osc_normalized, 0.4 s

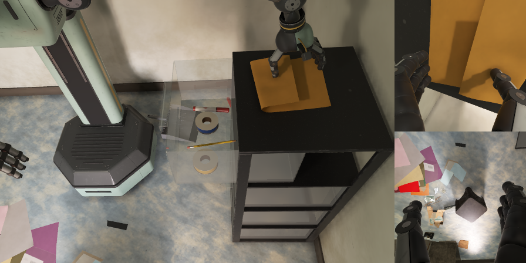R 554 78 938, 0 0 -100, 0 100 0, 126, tips 0 -75 145, 23 74 147, 0 74 147, -23 74 147. L 254 867 944, -4 25 -97, 13 -96 -25, 101, tips 0 60 145, 23 -59 147, 0 -58 147, -23 -59 147. Camera 897 646 1560, -57 -7 -82, -2 100 -8

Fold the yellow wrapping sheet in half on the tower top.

[0.000, 0.000, 0.000, 0.000, 0.000, 0.000, -1.00, 0.000, 0.000, 0.000, 0.000, 0.000, 0.000, 0.000, 0.000, 0.000, 0.000, 0.000, 0.000, -0.019, 0.062, -0.159, -0.314, -0.047, 0.000, -0.82, 0.000, 0.057, 0.000, 0.000, -0.055, 0.001, 0.000, -0.055, 0.001, 0.000, -0.055, 0.001]
